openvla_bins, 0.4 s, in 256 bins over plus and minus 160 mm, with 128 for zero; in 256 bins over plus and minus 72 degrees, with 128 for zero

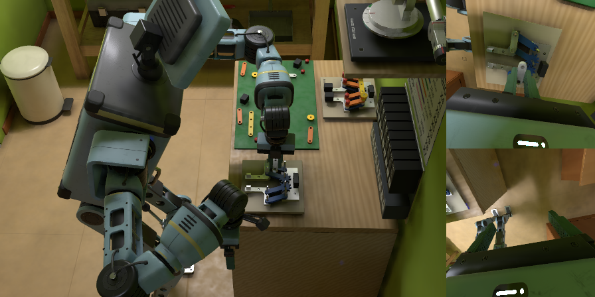R 23 252 1543, 5 64 76, -5 76 -64, 110. L 163 47 1847, 5 64 76, 99 4 -10, 15. Base. Camera 1563, -5 -64 -76

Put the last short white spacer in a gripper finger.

128 128 128 128 128 128 255 110 170 108 128 126 125 0 128 128 128
